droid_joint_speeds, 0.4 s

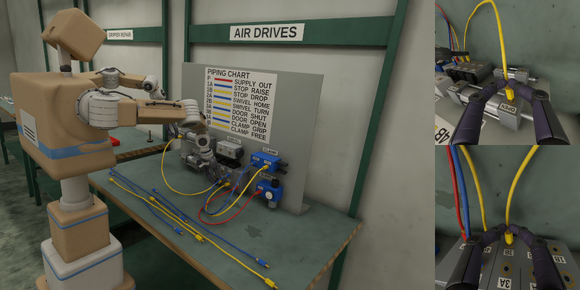R joints 87 11 -120 55 -58 -4 50, 550 -255 47, 28 -14 -95, 4 99 -13, 0, tips 0 -8 147, 0 9 147. L joints 101 8 -108 57 -53 24 58, 548 60 205, 17 -42 -89, 5 91 -41, 0, tips 0 8 147, 0 -8 147. Torso joints 591. Base. Camera -334 -1077 631, 70 65 -31, 69 -72 6

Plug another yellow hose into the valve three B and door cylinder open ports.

[-0.03, -0.14, -0.05, -0.34, 0.01, 0.17, -0.13, 1.00, 0.000, 0.000, 0.000, 0.000, 0.000, 0.000, -0.01, -0.14, -0.12, -0.35, 0.02, 0.21, -0.11, 1.00, 0.000, 0.000, 0.000, 0.000, 0.000, 0.000, 0.000, 0.000, 0.000, 0.000]
